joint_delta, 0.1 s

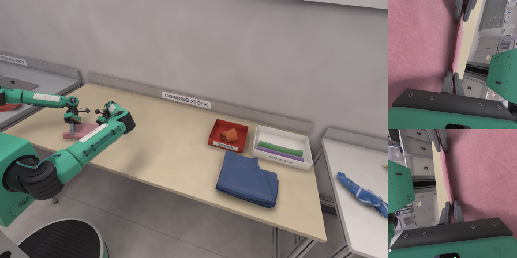R joints 92 14 -114 64 -32 101 -48, 553 -50 30, -80 16 -58, 60 11 -79, 9. L joints 92 30 -111 82 -31 85 -34, 525 94 30, -70 -43 -58, -60 -10 79, 5. Torso joints 529. Base. Camera -225 -852 901, 76 18 -62, 28 -96 7

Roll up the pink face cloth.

R501501500501500501501499 L500500500501501501501498 B500500500
